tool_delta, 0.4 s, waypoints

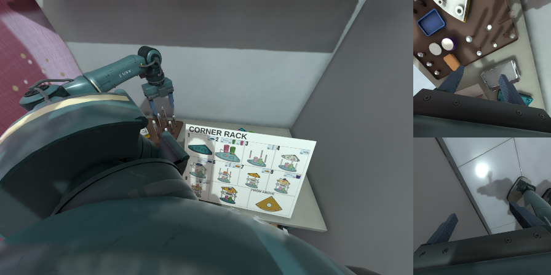R 236 940 -374, 3 100 -1, -94 3 34, 110. L -194 362 535, 1 100 0, 76 -1 65, 74. Base. Head 52 46. Camera 1383, 0 72 70, 100 0 0

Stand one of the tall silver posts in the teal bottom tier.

R500500500 L536461498501501506500 B500500500
